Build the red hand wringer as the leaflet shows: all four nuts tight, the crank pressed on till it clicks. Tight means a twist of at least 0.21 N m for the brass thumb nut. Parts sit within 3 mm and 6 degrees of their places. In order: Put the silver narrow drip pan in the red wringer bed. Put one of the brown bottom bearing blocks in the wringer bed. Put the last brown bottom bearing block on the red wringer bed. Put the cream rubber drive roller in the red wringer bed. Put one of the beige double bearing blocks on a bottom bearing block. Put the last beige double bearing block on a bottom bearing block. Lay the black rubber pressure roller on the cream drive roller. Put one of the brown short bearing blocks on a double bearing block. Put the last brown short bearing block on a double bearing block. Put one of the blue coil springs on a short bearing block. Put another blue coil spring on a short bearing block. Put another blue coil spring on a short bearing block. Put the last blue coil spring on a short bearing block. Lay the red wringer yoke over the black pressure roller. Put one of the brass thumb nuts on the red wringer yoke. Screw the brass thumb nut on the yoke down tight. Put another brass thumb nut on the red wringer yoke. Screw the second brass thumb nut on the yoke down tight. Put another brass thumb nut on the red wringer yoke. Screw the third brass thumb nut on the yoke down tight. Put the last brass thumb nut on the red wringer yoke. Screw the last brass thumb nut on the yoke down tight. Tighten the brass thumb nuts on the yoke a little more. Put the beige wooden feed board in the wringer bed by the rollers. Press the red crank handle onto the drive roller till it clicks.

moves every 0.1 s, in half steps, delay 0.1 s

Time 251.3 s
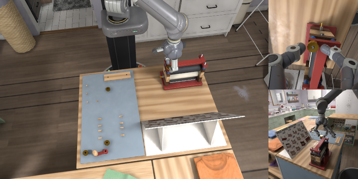C557 R538713425500600500477500597031t500471676i530619662m500526678r470625657e458602464

Rt500503499m500496499r500499501
R500500500500502500500t500508497i500503497m500489496r500495504
R498500501500536500500t500513495i500499501m500481492r500493506e502498504
R498500501500578500500t500514495i500495504m500479492r500493506
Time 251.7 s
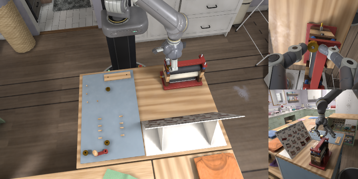C557 R538714424500600500482500598023t500475676i530618663m500521678r470622659e458602464

R498498501500598500500t500515494i500494504m500478491r500492506
R498498501500604500500t500516494i500494504m500478491r500492506
R497500499500604500500i500494504r500492506
R498500501502604499500i500492505r500492505
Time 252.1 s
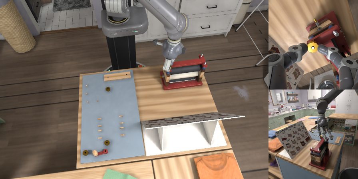C557 R539714424500600499562501579021t500476675i530610668m500520677r470612667e463598470

R498498501502604499500i500492505r500492505
R498500501500604500500r500492505
R501500502501602502500t500515495i500496502r500492504
R501498502500602500500
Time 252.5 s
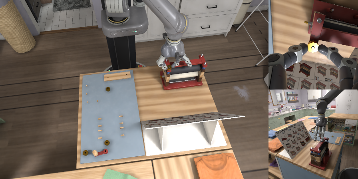C557 R538714423500600500598500520021t500476675i530603673m500520677r470603673e467596473

R501498502500604500500i500497501e515492515
R501498502500604500500i500497501m500479491r500496502
R501500502500604500500i500496502r500496502
R502498504500602500500t500514495i500496502m500480492
